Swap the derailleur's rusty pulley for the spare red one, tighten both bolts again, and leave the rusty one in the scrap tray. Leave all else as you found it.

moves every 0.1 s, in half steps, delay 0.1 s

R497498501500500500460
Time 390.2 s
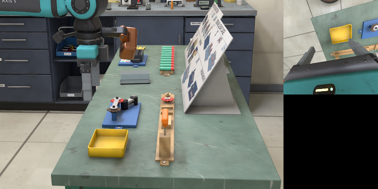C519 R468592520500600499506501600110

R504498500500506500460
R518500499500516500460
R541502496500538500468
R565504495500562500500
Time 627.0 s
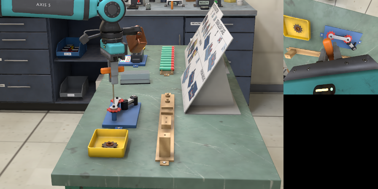C519 R477604579501600499447501585016

R496498500502368501500
R496498500499368502500
R496498500499368502500
R496498500499368502500
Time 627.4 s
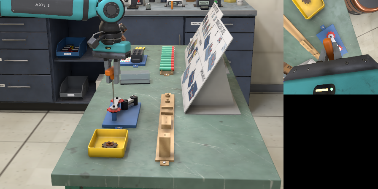C519 R476604579501600499402501518016

R496498498500368500500
R496498498500368500500
R496496498500370500500
R499496497499370502500
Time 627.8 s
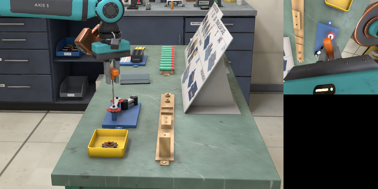C519 R476604579501600500421501439016

R499498497497374501500
R499502497497400501500
R496506498498434499500
R496508498500470500500
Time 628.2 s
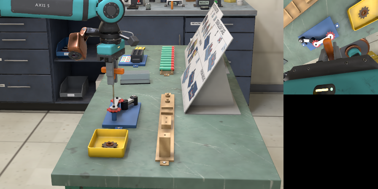C519 R476605578500600500474500403016

R498510499
R498506499500498500500
hold
hold
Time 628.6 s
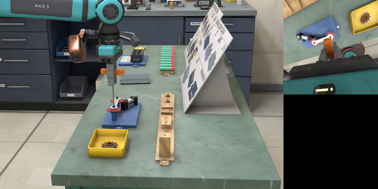C519 R475605578501600500480500402016

R498500499
R498494499
hold
R498498499
R498502499
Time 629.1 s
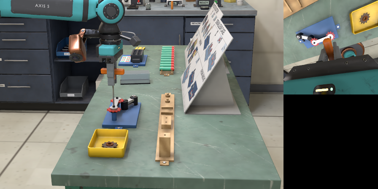C519 R476605578500600500479500402016

R498506499
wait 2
R498498499
R498492499
R498486499
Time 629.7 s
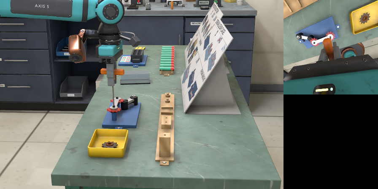C519 R476605578500600500479500402016

R497480501
R497482501
R497486501
hold
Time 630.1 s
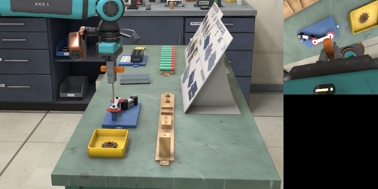C519 R475603578500600500479500402016

R498492499
hold
hold
hold
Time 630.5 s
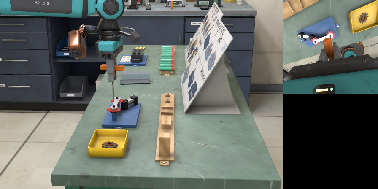C519 R476602578500600500479500402016

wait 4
R498504499
R498510499
R498514499
R498512499
R498512499
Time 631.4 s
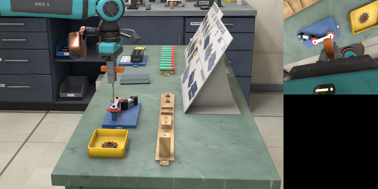C519 R476604578500600500479500402016

R500510500
R500508500
R499502497
R499500497
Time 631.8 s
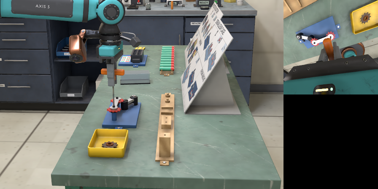C519 R476606579500600500479500402016

hold
hold
R498498499500546500500
R498498499500592500500
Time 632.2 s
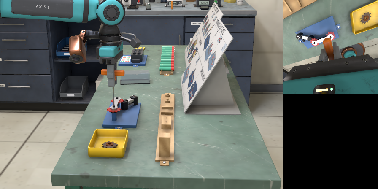C519 R476606578500600500478500402016

R498498499498626499500
R497498501498630499500
R498498499500632500500
R498498499501632498500
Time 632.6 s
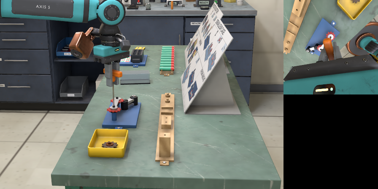C519 R476606579500600500418500443016

R499500497501632498500
R499500497498630499500
R499500497500630500500
R500500496500632500500
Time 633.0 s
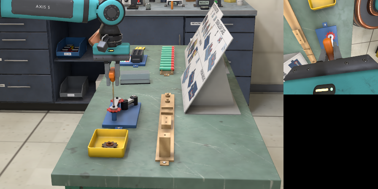C519 R476606579500600500402500522016

R500498496498632499500
R501498498498632499500
R499500497498632499500
R499500497498632499500
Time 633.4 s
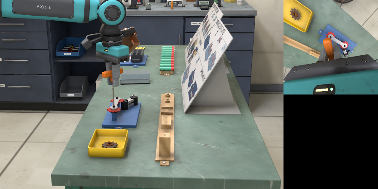C519 R477606579499600500451500587016

R499500497499630497500
R499500497498630499500
R499500497498630499500
R499500497498632499500
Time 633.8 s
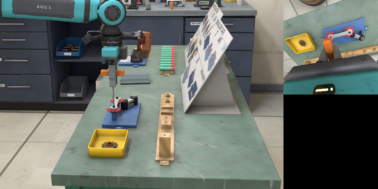C519 R477606578499600500531500595016

R497500497498632499500
R496500498498632499500
R496500498498630499500
R498500499498630499500
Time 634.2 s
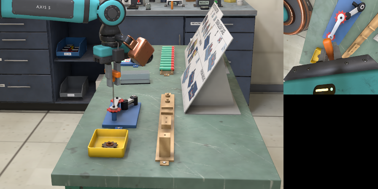C519 R477606578500600501591500541016

R498500499497630501500
R498500499497630501500
R498500499500630500500
R496500498500622500500
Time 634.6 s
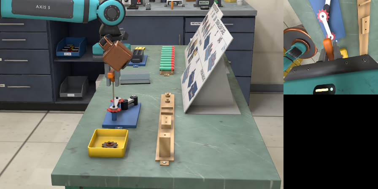C519 R476606578499600500592501461016

R496498498500572500500
R498494499498514499500
R499490497498472499500
R499486497498454499500
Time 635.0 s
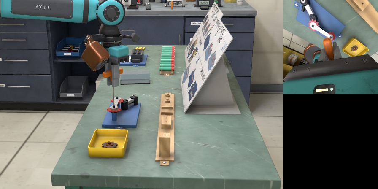C519 R476606578500600500572501430016

R499488497500428500500
R498492499500400500500
R498496499500382500500
R500498500501378498500
